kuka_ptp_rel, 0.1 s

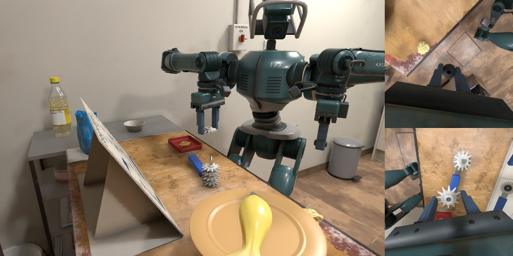R joints 101 13 -92 80 -79 92 -15, 485 -10 158, 0 1 -100, 99 -14 0, 56. L joints 114 64 -105 106 102 -94 141, 430 313 167, 0 0 -100, -99 -17 0, 28. Torso joints 359. Base. Camera 1118 418 414, -75 -58 -32, -61 79 0

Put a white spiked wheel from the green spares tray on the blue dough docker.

R: PTP_REL {A1 0.04, A2 0.07, A3 0.02, A4 0.17, A5 0.00, A6 -0.01, A7 0.10}
R: GRIP(50.9)
L: PTP_REL {A1 0.06, A2 0.06, A3 0.02, A4 0.13, A5 0.00, A6 -0.03, A7 0.08}
L: GRIP(0.0)
SET_base({forward 7.1, left 16.5, turn_left -1.26})
